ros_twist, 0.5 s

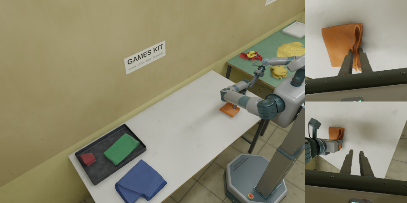R 497 -326 147, -1 59 -81, 2 -81 -59, 20. L 475 -99 21, -4 37 -93, 9 -92 -38, 20. Base. Camera -327 1373 1625, 60 -40 -70, -60 -80 -6

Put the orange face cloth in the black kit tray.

right_twist: {linear: {x: 0.000, y: 0.000, z: 0.000}, angular: {x: 0.00, y: 0.00, z: 0.00}}
right_gripper: {position: 0.020}
left_twist: {linear: {x: 0.000, y: 0.007, z: 0.032}, angular: {x: -0.02, y: 0.00, z: 0.00}}
left_gripper: {position: 0.014}
cmd_vel: {linear: {x: 0.000, y: 0.000}, angular: {z: 0.000}}
